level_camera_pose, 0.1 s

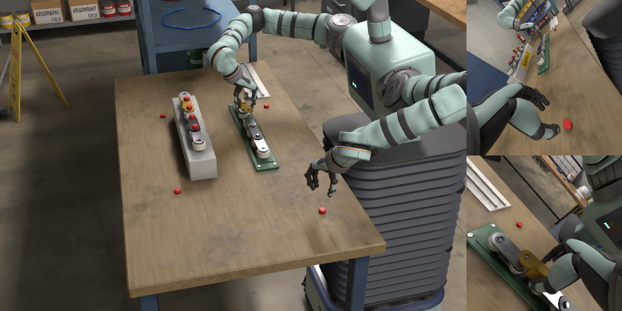R 3 857 1671, -12 99 -1, 97 11 23, 22, tips 14 15 105, 13 62 105, 5 38 54. L 192 862 1196, 0 100 0, 67 0 -74, 37, tips 13 -15 104, 20 -64 105, 5 -63 105. Base. Camera 936, -2 53 85, 100 4 0
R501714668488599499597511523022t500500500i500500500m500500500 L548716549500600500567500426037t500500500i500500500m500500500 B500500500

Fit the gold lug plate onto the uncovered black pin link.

R501715667486599505596512525007t501508499i501493499 Li500501500
